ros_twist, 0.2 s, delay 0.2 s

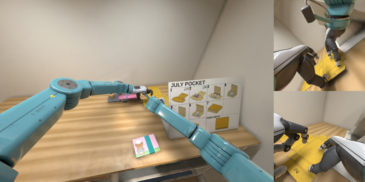R 645 -12 16, 43 32 -84, 60 -80 0, 44, tips 18 7 125, 16 88 126, 6 44 73. L 661 51 55, 23 -44 -87, -38 78 -50, 41, tips 15 -8 117, 15 -85 118, 6 -43 74. Base. Head 12 38. Camera 159 18 507, 77 16 -62, 21 -98 0

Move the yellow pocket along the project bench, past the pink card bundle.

right_twist: {linear: {x: 0.000, y: 0.000, z: 0.000}, angular: {x: 0.00, y: 0.00, z: 0.00}}
right_gripper: {position: 0.048}
right_thumb: {thumb_x: 0.000, thumb_y: 0.000, thumb_z: 0.000}
right_index: {index_x: 0.000, index_y: 0.000, index_z: 0.000}
right_middle: {middle_x: 0.000, middle_y: 0.000, middle_z: 0.000}
left_twist: {linear: {x: 0.000, y: 0.000, z: 0.000}, angular: {x: 0.00, y: 0.00, z: 0.00}}
left_gripper: {position: 0.041}
left_thumb: {thumb_x: 0.000, thumb_y: 0.000, thumb_z: 0.000}
left_index: {index_x: 0.000, index_y: 0.000, index_z: 0.000}
left_middle: {middle_x: 0.000, middle_y: 0.000, middle_z: 0.000}
cmd_vel: {linear: {x: 0.000, y: 0.000}, angular: {z: 0.00}}
head: {pan: 0.00, tilt: 0.00}
